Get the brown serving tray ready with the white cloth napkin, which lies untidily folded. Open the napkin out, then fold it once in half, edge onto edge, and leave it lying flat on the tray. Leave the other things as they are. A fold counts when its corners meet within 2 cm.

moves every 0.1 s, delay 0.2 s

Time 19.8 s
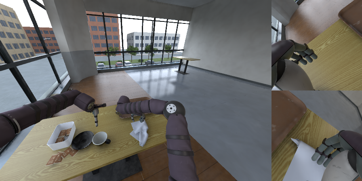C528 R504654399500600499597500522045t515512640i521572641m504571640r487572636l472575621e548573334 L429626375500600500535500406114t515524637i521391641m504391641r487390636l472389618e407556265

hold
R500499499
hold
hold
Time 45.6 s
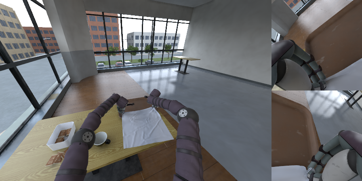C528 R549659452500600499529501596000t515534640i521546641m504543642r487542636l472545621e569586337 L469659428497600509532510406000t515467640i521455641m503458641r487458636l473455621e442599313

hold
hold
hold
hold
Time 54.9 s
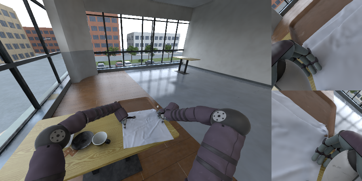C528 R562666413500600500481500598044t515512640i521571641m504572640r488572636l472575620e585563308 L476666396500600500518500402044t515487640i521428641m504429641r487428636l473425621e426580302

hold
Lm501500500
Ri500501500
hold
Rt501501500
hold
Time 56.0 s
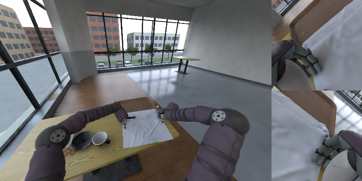C528 R562666413500600500481500598041t514513639i521568640m504568640r488568636l472571620e585564309 L476666396500600500518500402038t515486640i521432641m505433640r487432636l473429621e426580302

Rt501500500i500496500m500496500r500495500l500495500 Lt500495500i500505500m500505500r500505500l500505500
Ri500497500m500496500r500495500l500495500 Lt500495500i500505500m500505500r500505500l500505500
R500500499i500497500m500496500r500495500l500495500 Lt500495500i500505500m500505500r500505500l500505500
Ri500497501m500496501r500495500l500495500 Lt500494500i500505500m500505500r500505500l500505500
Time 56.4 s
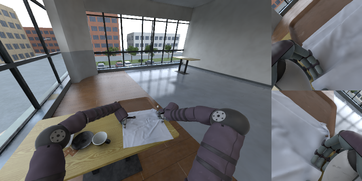C528 R562666413500600500481500598034t515514639i521563640m504563640r488561636l472564620e585564309 L476666396500600500518500402029t515483640i521439640m504440640r487439636l473436621e426580302

R500501499i500497501m500496501r500495500l500495500 Lt500494500i500505500m500505500r500505500l500505500
Ri500496500m500495500r500495500l500495500 L498502499t501493500i500505500m500505500r500505500l500505500
Ri500495500m500495500r500495500l500495500 Lt501493499i500505500m500505500r500505500l500505500
R500502498i500495500m500495500r500495500l500495500 Lt501492499i500505500m500505500r500505500l500505500
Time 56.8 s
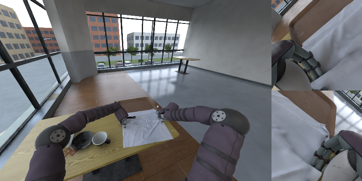C528 R562666413500600500481500598030t515513639i521559641m504557641r488554636l472557621e585563309 L476666396500600500518499402019t514480640i521445641m504446641r487445636l473443621e426580302

Ri500496500m500495500r500495500l500495500 L499503499t500493500i500505500m500505500r500505500l500505500
Ri500496500m500495500r500495500l500495500 Lt500495500i500505500m500505500r500505500l500506500
Ri500496500m500495500r500495500l500495500 Lt500495500i500505500m500505500r500506500l500506500
Ri500496500m500495500r500495500l500495500 Lt500494500i500505500m500505500r500505500
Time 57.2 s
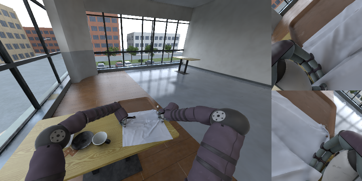C528 R562666413500600500481500598023t515513639i521553640m504550640r488548636l472550621e585563309 L476666396500600500518500402005t515473640i521452641m504453641r487452636l473450621e426580302

Ri500496500m500495500 Lt500493500i500504500
Ri500497500m500495500 Lt500493500
Ri500497500 Lt501491499
Ri500497500 Lt501490499
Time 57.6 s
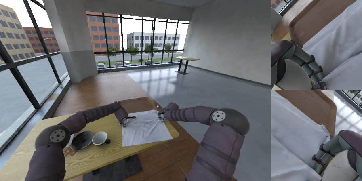C528 R562666413500600500481500598017t515514639i521548640m504544640r488542636l472545621e585563309 L476666396500600500518500402000t514471640i521457641m504458641r487458636l473455621e426580302

Ri500497501 L498503500t501493498i499503499
Rt500506500i500501500 Lt501487496i499506497m500503498
Rt500513499i500499499m500499499 Lt502481494i498510495m501504497
Rt501519498i500496498m500497499 Lt502478493i498510495m501504497
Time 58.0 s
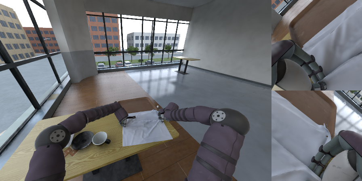C528 R562666413500600500481500598013t515514639i521542640m504541640r488542636l472545621e585564309 L476666396500600500518500402000t515470641i521456642m504458641r487458636l473455621e426580302

Rt501520497i499493497m500496498
Rt501514498i499494498 Lm500504498
Ri499494498
Rt501512497i499493497
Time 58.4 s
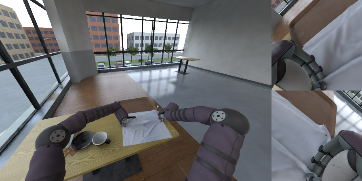C528 R562666413500600500481500598000t515527638i520541639m504539639r488542636l472545621e585564309 L476666396500600500518500402000t515469641i521456641m504459640r487458636l473455621e426580302

R501501499t501513497i499492497
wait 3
R501491497 L499492498
R502480496 L499481496
R502465495 L499465495i498511495
R501454495t501513496 L499454495
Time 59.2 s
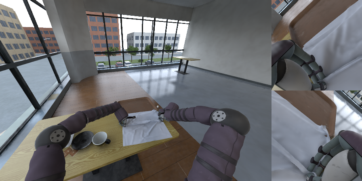C528 R562666413500600500481500598000t516528639i521541640m504538639r488542636l472545621e585563309 L476666396500600500518500402000t515469641i521456641m504459640r487458636l473455621e426580302

R500450497 L499451497
R499451498 L498452498
R499457500 L499458498
R500465500 L499465498
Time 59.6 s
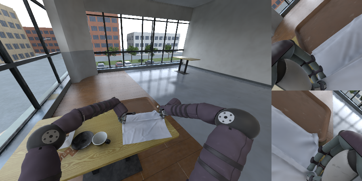C528 R563653412500600501481499598000t515528639i522541640m504538639r488542636l472545621e584559303 L476653394500600500518500402000t515468640i522456642m504459640r487458636l473455621e425575298

R500478500 L499478498
L499488499
hold
hold
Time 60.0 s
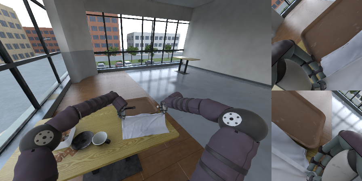C528 R563641412500600500481500598000t515528639i522541640m504538639r488542636l472545621e582556299 L476641394500600500518500402000t515468640i522456642m504459640r487458636l473455621e425572296

hold
hold
hold
hold
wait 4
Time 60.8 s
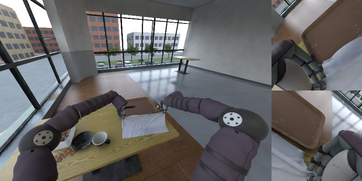C528 R563641412500600500481500598000t515528639i522541640m504538639r488542636l472545621e582556299 L476641394500600500518500402000t515468640i522456642m504459640r487458636l473455621e425571296

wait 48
R499486500e502501499 L499486499
R499472501 L499472500
R498455503 L498455501
R496445506 L497445503501500500500
R491440514503499500500 L491441508504500500500
R485442522507498501500 L485443514509499501500
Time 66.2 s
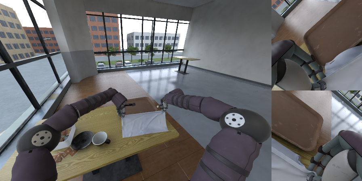C528 R563634413500600500481500598000t515528639i522541640m504538639r488542636l472545621e582555298 L475634395500600500518500402000t515468640i522456642m504459640r487458636l473455621e425570294

R480452531512497502500 L479454520515499503500
R477464538517497503500e503509515 L476465527520500504500
R478479546520498504500 L477480535523501504500
R479490552521499504500 L479491543525502504500
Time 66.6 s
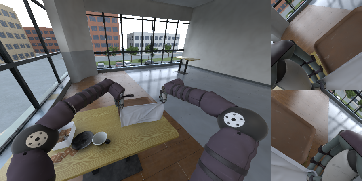C528 R559615420499600507479493598000t515528639i522541640m504538639r488542636l472545621e580555299 L472616399499600508518508402000t515468640i522456642m504459640r487458636l473455621e426567292

R481498558522501505500 L481498549525503504500
R482500559521501504500 L482501552524503503500
R485501550518501504500 L484502545520503503500
R488500539515501503500e488511524 L487502536516503502500
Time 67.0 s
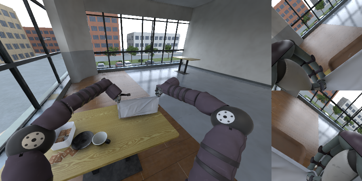C528 R552610438494596528479471593000t515528639i522542641m504538639r488542636l472544621e581559307 L465610414494594534516534407000t515468640i522455642m504459640r487458636l473455621e425566291

R491500531513501502500e495514521 L490501529514503502500
R491501527511500502500e507524522 L491501526513502502500
R489503532511500502500 L489502531514502502500
R487504541514500503500 L487504539516502502500
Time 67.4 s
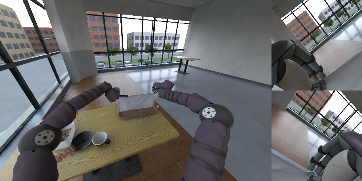C528 R547610453491589545482454587000t515528639i522542641m504538639r488542636l472545621e577563315 L460610428493585552511552416000t515468640i522455642m504459640r487458636l473455621e427570295

R486505550517501504500t501513497 L484506547519503502500
R486507556520501505500 L483510552521503502500
R487509558521501505500 L483513554522503502500
R487513557520501504500 L484515554522503501500
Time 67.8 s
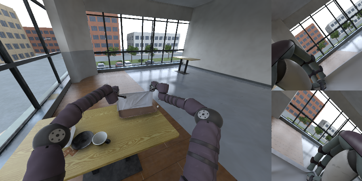C528 R542611467489582557483442580000t515529639i522542641m504539639r488542636l472544621e583579326 L456611442492575566508566425000t515468640i522455642m504459640r487458636l473455621e430576301

R488514551518502503500 L486515550520503501500
R491515540514502502500 L488512539517502501500
R493512529511501502500 L492508530513501500500
R496511520 L492507519509500500500
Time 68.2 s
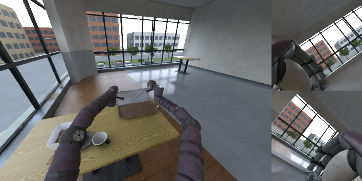C528 R537612484486569571486427567000t515529639i522542641m504539639r488542636l472544621e578609342 L451614458494560580505580441000t515468640i522455642m504459640r487458636l473455621e438592311

R499508511504501501500 L494507509e532541509
Le516521504
hold
hold
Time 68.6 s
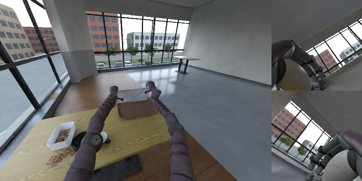C528 R535617495486560579489420559000t515529639i522542641m504539639r488542636l472544621e565625348 L449617469495548588503588452000t515467640i522455642m504459640r487458636l473455621e450610317

hold
hold
hold
hold
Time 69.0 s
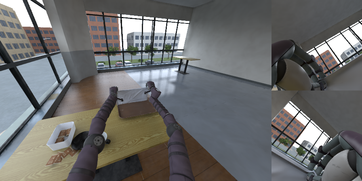C528 R534617496486559579489419558000t515529639i522542641m504539639r488542636l472544621e564627349 L448617470495547588503588453000t515467640i522455642m504459640r487458636l473455621e451612317

hold
hold
hold
hold
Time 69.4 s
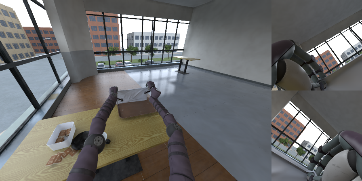C528 R534617496486559579489419558000t515529639i522542641m504539639r488542636l472544621e564627349 L448617470495547588503588453000t515467640i522455642m504459640r487458636l473455621e451612317

hold
hold
hold
hold
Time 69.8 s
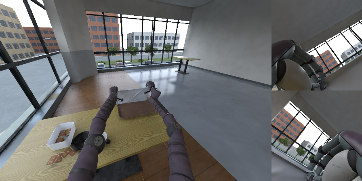C528 R534617496486559579489419558000t515529639i522542641m504539639r488542636l472544621e564627349 L448617470495547588503588453000t515467640i522455642m504459640r487458636l473455621e451612317

hold
hold
hold
hold
hold
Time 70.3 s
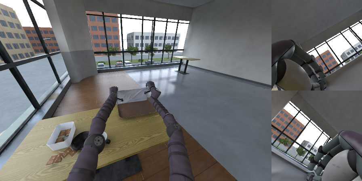C528 R534617496486559579489419558000t515529639i522542641m504539639r488542636l472544621e564627349 L448617470495547588503588453000t515467640i522455642m504459640r487458636l473455621e451612317

hold
R501499497 L501498496
R503504492498500500500 L504502491497500500500e485481498
R505511486495499499500 L504510485493499500500
R507519478492499499500 L505520477489498500500
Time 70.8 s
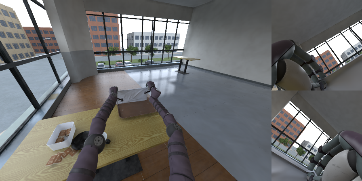C528 R534617496486559579489419558000t515529639i522542641m504539639r488542636l472544621e564627349 L448617470495547588503588453000t515467640i522455642m504459640r487458636l473455621e451612317

R508525472489498498500 L505528471486497499500
R510530468487498498500 L508531467484497499500
R511531466487498498500 L509531465484497499500
R512532465487498498500 L510531464484496499500
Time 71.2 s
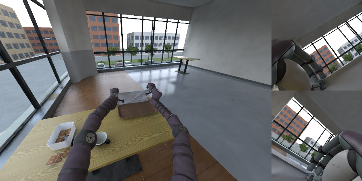C528 R537623490486565575488424564000t515529639i522542641m504539639r488542636l472544621e574627345 L451623464493555583505583445000t515467640i522455642m504459640r487458636l473455621e442600314

R512532465488498497500 L510531465485496499500t502481494
R512531465488498497500 L510530465486496498500
R512530465488498497500 L511529465486496498500
R511529465487497497500 L511529466485496498500
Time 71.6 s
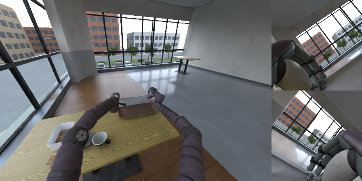C528 R540633479486575565485434573000t515529639i522542641m504539639r488542636l472544621e588622338 L454634453491569572508573432000t515467640i522455642m504459640r487458636l473455621e438590310

R512530465486497497500 L511529466484496498500
R512530465486497497500 L511529467484495498500
R513530465486498497500 L512529467483495497500
R513530466486498496500 L512529468483495497500
